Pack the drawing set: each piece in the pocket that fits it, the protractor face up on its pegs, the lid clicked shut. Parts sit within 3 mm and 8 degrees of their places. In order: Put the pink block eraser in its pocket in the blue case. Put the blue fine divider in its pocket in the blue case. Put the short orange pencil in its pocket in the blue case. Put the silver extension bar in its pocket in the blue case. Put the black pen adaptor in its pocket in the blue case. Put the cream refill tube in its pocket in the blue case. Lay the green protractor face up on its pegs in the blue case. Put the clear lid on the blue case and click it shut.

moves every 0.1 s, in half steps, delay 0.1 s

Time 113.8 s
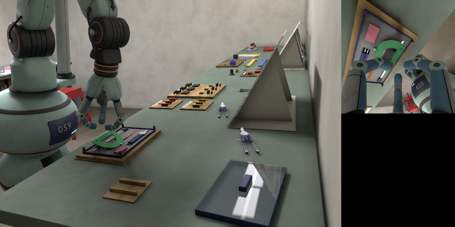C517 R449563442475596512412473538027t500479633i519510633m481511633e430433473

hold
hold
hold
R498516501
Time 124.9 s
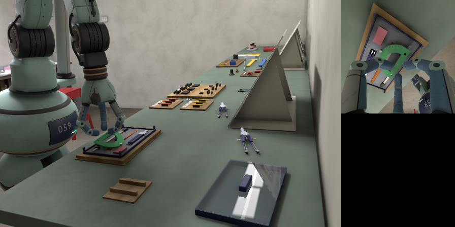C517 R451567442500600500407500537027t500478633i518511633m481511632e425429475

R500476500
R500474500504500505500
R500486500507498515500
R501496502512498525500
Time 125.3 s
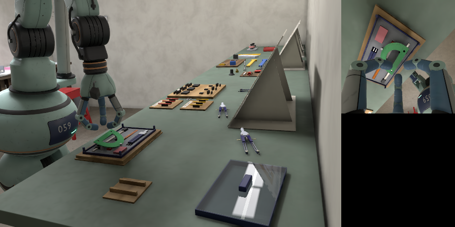C517 R451563442497600502407497537027t500478633i518511633m481511632e424427477

R499500503517498534500
R498502501515498533500
R498502501510498524500
R499500503506498513500
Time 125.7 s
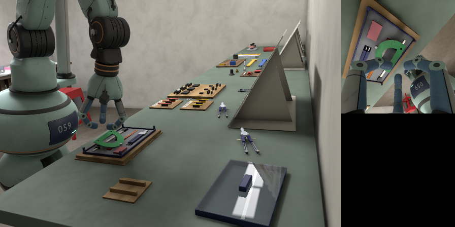C517 R450563443476596512410473534027t500478633i518511633m481511632e430432474

hold
hold
R500516500
R500530500
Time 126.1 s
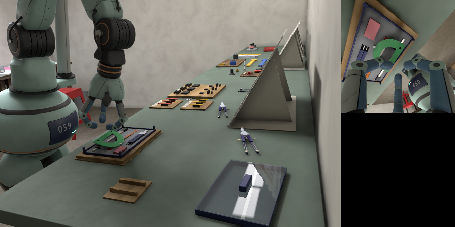C517 R450563443472595513411469533027t500478633i518511633m481511632e432434473

R500532500
R501524502
R501516502
R500510500
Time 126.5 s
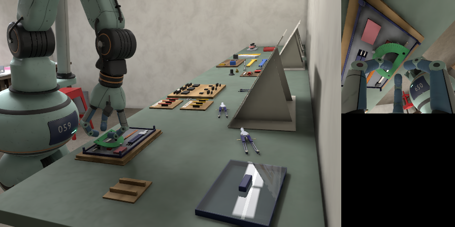C517 R450569443472595513411469533027t500478633i518511633m481511632e434437470

hold
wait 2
Rt500506500i495497500m504497500
hold
hold
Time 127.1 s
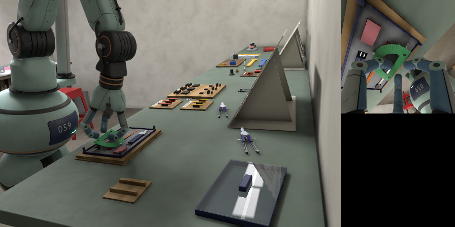C517 R450570443472595513411469533026t500479633i518510633m482511632e435438470

Rt500504500i495497500m504498500
Rt500499499i500499499m504497500
Rt500499499m505497500
Rm505497499
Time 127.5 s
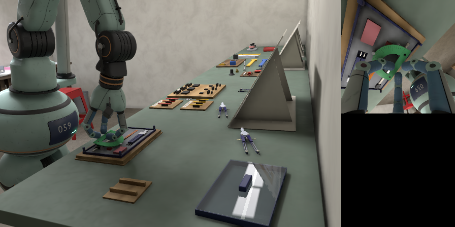C517 R450570443472595513411469533017t500483634i513509634m486509633e435438470

Rm505496499
Rm505496499
Rm505496499
Rm505495499
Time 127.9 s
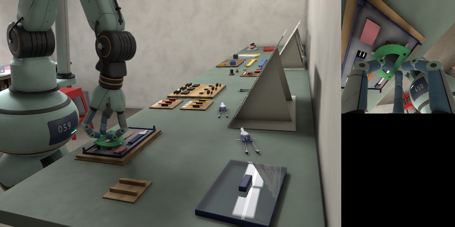C517 R449570443472595513411469533015t500482632i515508633m490508634e435438470

Rm505495499
Ri499500500m501497498
Rt500503499i496498498m504495496
Rt500505497i494497496m506494493
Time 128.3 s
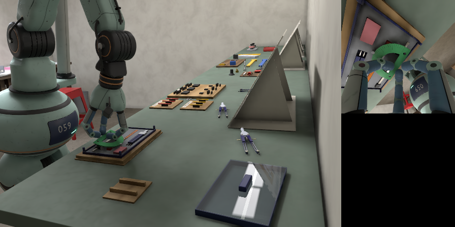C517 R449570443472595513411469533014t500482633i515508632m492507635e435438470

Ri494497496m507494493
Rt500506497m507493494
Ri498496499
hold
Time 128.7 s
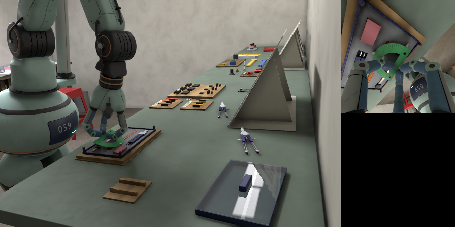C517 R450570443472595513411469533011t500482633i510508630m493507633e435438470

hold
R500498500
R502496499499502498500
R502496499496502493500
R503498497493502485500
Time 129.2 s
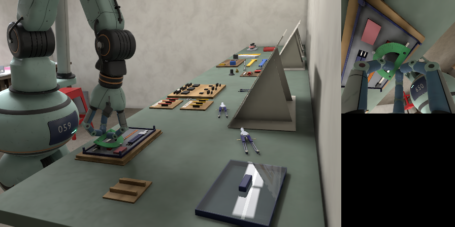C517 R450570443474596513411471534010t500482633i510507631m494507633e434438470

R503500497489504478500t500507495i500496499m504493495
R505500496486504471500
R507500496485504467500
R511500494485506467500t500501500i496496498m505493496
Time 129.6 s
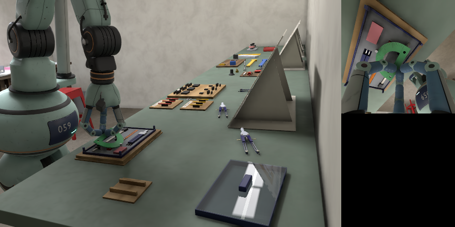C517 R450569443491599505408490538006t500488629i510508631m495507632e430433473

R502502499501500502500
hold
R503504497t500501501m505495497
hold
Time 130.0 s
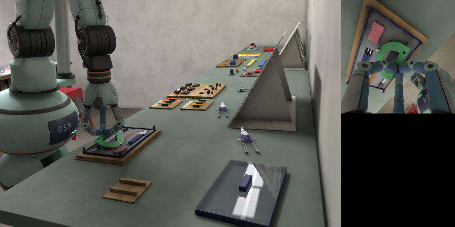C517 R450569443493600504408492538003t500489630i509507630m496505631e428431474

hold
R504498499t500501500i496497498m505494496
R504492499499500496500t500499500i498498499m502496497
R502494499495500491500t500495501i503501500m494501499
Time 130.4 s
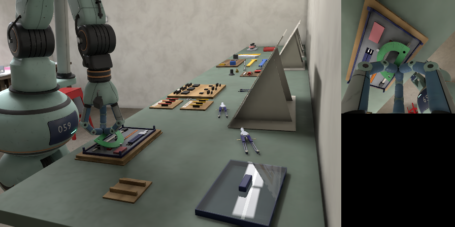C517 R450568443494600504408492538002t500489630i509506631m497505632e428431474

R500498500492500488500t500490502i509504502m487505501
Rt500490502i510505502m486507501
hold
hold
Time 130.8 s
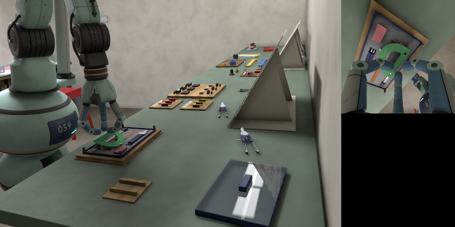C517 R451568443500600500408500538021t500480632i516509632m485509632e426429476

hold
R500484500
R500472500
R501476502502500508500
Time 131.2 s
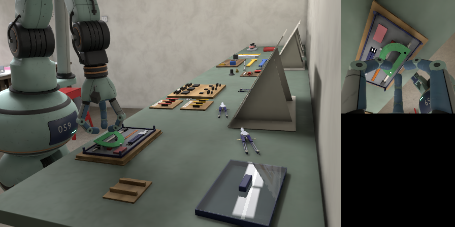C517 R451565443500600500408500538027t500478632i519511632m482511632e425428476

R501490502507502517500
R502498499513504527500
R501500497515504535500
R501500497512502532500
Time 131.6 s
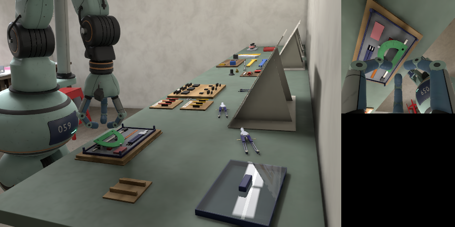C517 R450563443485599507410483539027t500478632i519511632m482511632e426429476

R500500500507500521500
R500500500503500510500
R500500500
hold
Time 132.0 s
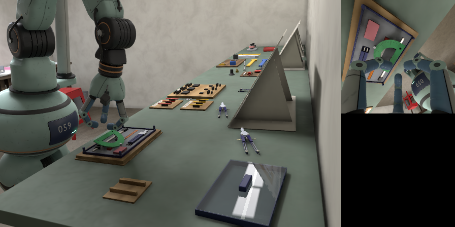C517 R450563443472595512413470539027t500478632i519511632m482511632e432434473

hold
R498514501
R498528501
R500530500
R500526500
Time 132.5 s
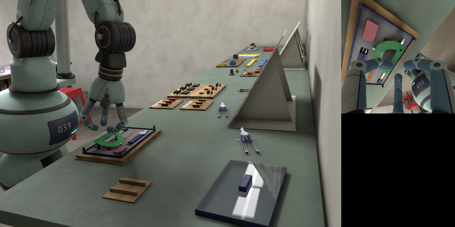C517 R450566443472595512413470539027t500478632i519511632m482511632e433435472

R500516500500500500500
R500508500
hold
R500502500
